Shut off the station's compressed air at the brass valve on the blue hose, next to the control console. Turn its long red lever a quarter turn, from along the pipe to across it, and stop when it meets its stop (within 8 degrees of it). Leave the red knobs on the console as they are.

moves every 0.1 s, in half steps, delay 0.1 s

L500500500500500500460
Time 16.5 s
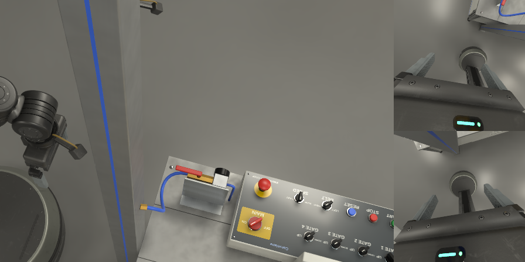C564 R442784365500600500475500403110e376712334 L474804463500600500475500403110e424735500

L505512485499500496460e500502500
L514532462498500489460e510510502
L524552440497500481500e523522501
L532566425493500477460e531530499
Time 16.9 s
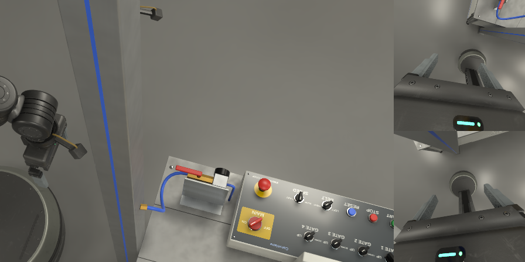C564 R442784366500600500475500403110e376712334 L477810457507600499475501403082e426737500

L535574419493500474460
L535574419493500474460
L533574418491500473460e552550477
L535576417491500473461e561564474
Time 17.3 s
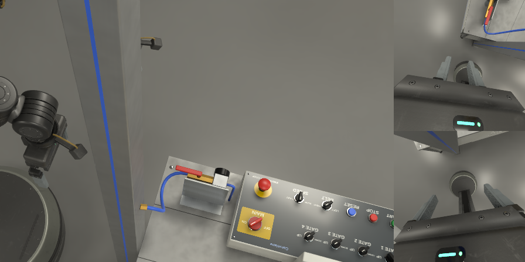C564 R442784365500600500475500403110e376712334 L484825441524597495476501403024e435744496

L536576421491500473500
L537578420491500473500
L536578421491500473500
L535578422493500471500e552572444
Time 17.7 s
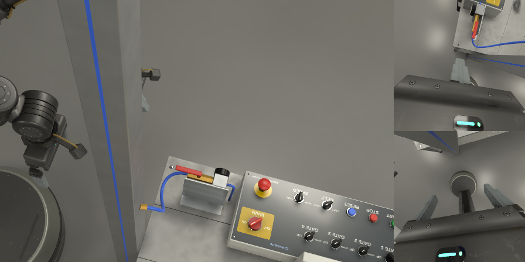C564 R442784366500600500475500403110e376712334 L491841425541590490476500403000e446756486

L536578424493500471500
L537580428494500473500
L540582431494500473500e539586442
L540584434493502474500e536608451
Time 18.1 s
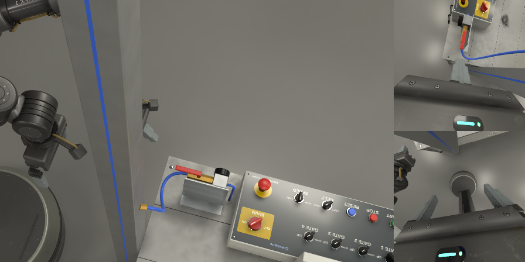C564 R442784365500600500475500403110e376712334 L499857410557581486476500403000e456772473

L535578443493500474500e527614467
L529568457494500478500e516602479
L519544477496500484500e507568490
L510518491e501532499
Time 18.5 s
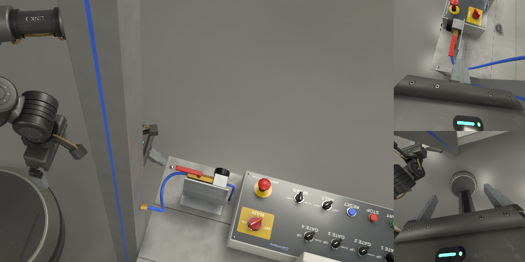C564 R442784365500600500475500403110e376712334 L505871401568572483476500403000e460791468

hold
hold
hold
L514522498
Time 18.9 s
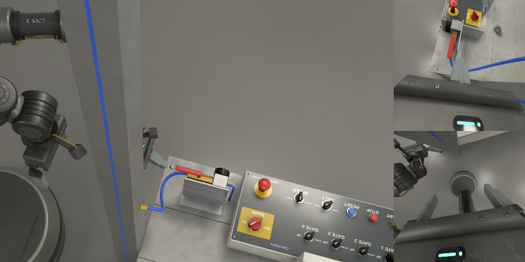C564 R442784365500600500475500403110e376712334 L505871400569571483476500403000e460792468

L530544494
L540562490
L540566490e501544483
L533558494500502500500e502532487
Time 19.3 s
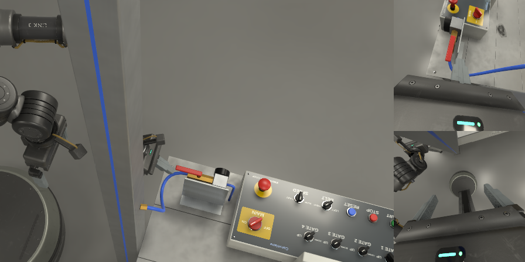C564 R442784365500600500475500403110e376712334 L512882399569571483476500403000e460800466

L525544501
L515526513
L509514527
L511504539
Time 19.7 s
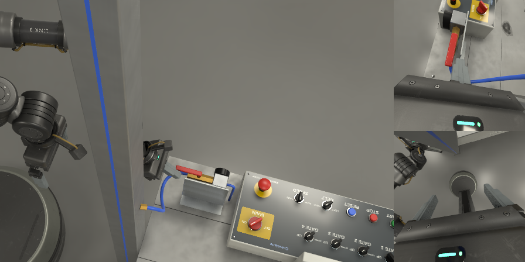C564 R442784365500600500475500403110e377712334 L516888401568571483476500403000e460804467

L514502544
L523502549
L533502548e497492530
L542502543
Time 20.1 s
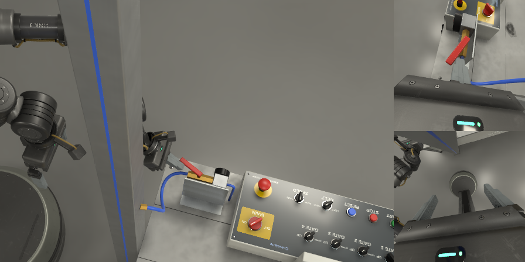C564 R441784365500600500475500403110e377712334 L520888409568571482475500403000e459803474

L547500536
L546500526
L544500519
L538500512
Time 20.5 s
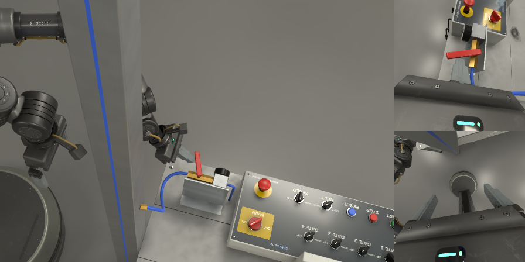C564 R442784365500600500475500403110e376712334 L528888413568571482475500403000e459804475

L532500508
L521500505
hold
hold
